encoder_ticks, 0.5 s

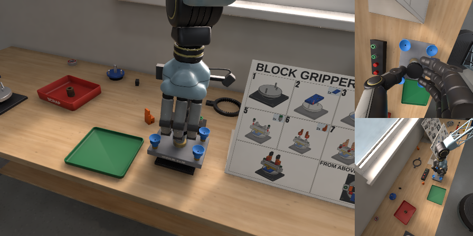R joints 40 44 55 106 -44 55 -152, 702 1 123, 0 1 -100, -99 -13 0, 39, tips 0 -30 176, 30 23 177, 0 32 179, -30 23 177. Torso joints 505. Camera 283 -93 473, 77 19 -61, 29 -96 6
2500,2546,2677,3249,1552,2672,317,39,0,-30,176,30,23,177,0,32,179,-30,23,177,505

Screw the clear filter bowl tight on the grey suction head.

2433,2490,2567,3252,1647,2621,756,23,0,-8,169,30,15,175,0,14,175,-30,15,175,505
